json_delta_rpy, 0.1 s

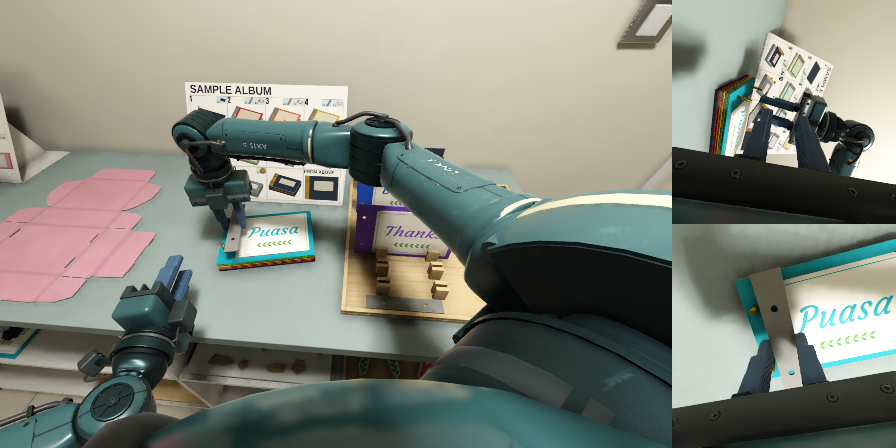R 577 -118 73, 0 -2 -100, -47 -88 2, 27. L 472 5 114, 88 -47 -9, 11 2 99, 26. Base. Head -36 44. Camera 96 -48 486, 58 -42 -70, -59 -81 0

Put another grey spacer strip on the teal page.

{"right": {"position": {"x": 1.7, "y": 2.8, "z": -0.5}, "grip": 0.15}}
